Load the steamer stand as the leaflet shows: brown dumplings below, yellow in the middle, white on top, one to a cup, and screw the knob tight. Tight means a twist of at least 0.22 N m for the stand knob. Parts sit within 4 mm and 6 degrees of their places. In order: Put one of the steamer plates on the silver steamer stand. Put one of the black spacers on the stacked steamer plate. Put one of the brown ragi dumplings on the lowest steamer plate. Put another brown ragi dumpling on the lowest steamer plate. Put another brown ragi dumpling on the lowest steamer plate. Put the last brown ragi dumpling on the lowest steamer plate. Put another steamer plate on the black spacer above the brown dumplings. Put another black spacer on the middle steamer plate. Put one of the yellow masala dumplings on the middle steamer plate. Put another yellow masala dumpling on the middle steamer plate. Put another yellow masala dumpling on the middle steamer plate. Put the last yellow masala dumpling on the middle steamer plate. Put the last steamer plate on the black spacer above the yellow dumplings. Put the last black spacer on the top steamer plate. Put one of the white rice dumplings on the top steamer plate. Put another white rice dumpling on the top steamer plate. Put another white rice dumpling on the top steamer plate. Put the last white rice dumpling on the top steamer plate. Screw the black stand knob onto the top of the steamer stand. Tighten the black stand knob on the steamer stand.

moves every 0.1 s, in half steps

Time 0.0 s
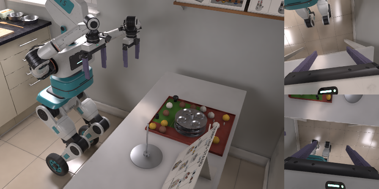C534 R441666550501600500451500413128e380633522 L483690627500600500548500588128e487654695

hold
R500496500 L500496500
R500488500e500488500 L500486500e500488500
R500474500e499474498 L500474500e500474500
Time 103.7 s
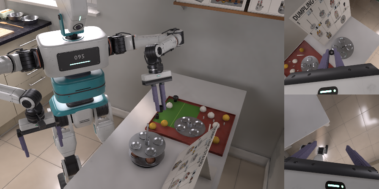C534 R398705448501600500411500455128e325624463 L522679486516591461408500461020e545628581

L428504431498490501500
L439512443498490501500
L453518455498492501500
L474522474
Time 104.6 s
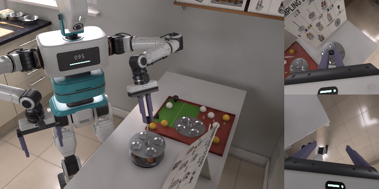C534 R398705448501600500411500455128e325624463 L509685474518591462411499455020e541627560

L500500500
L500502500
L500504500
L500506500
L500506500
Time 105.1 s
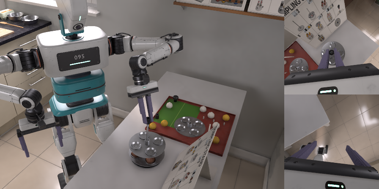C534 R398705448501600500411500455128e325624463 L509686474518591462411499455020e541627560

L500506500
L500506500502498499500
L500508500
L500514500
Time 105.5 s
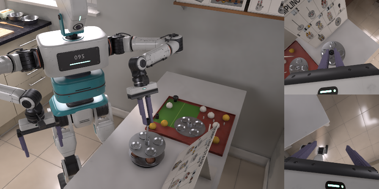C534 R398705448501600500411501455128e325624463 L509687474519591462411500454020e541627559

L500520500e501502502
L501526502
L501528502
L501532502
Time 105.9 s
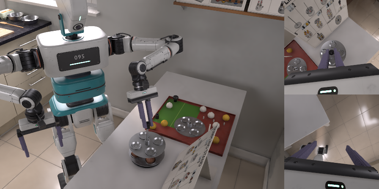C534 R398705448501600500411500455128e325624463 L509693474519591462411500454020e541629560

L502532499
L500532500
L500530500
L500530500
